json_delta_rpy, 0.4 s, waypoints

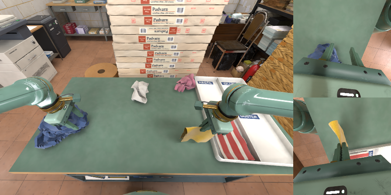R 358 -234 1004, 9 14 -99, 100 -1 9, 3. L 391 302 1002, 8 -18 -98, -100 0 -8, 50. Base. Head 0 48. Camera 119 0 1459, 67 0 -74, 0 -100 0

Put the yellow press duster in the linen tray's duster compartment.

{"right": {"position": {"x": 40.0, "y": -30.0, "z": 20.0}, "rotation": {"roll": -0.1, "pitch": 0.5, "yaw": -0.1}, "grip": 0.02}, "left": {"position": {"x": 0.8, "y": -0.2, "z": 0.8}}, "base": {"forward": -0.1, "left": 0.1, "turn_left": 0.0}, "head": {"pan": -0.7, "tilt": -0.1}}
